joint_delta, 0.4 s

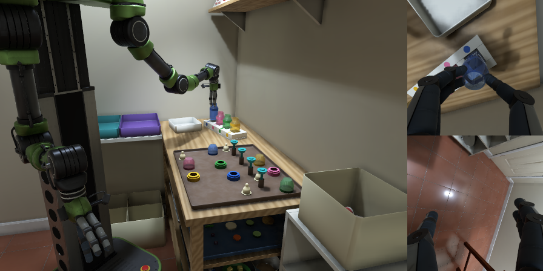R joints 14 -11 117 0 -103 0, 470 -319 856, 66 -17 -73, 71 -18 68, 126, tips 0 -75 146, 12 74 147, -12 74 147. L joints 88 43 61 -14 -67 -158, 82 913 959, 1 -1 -100, -32 95 -1, 28, tips 0 23 145, 12 -21 146, -12 -23 146. Torso joints 644. Base. Camera 994 -642 1350, -51 80 -32, 84 54 0

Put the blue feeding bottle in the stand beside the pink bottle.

Ri500500500m500500500 L500498492502509499485t500487496i500511497m500512496 B500500500
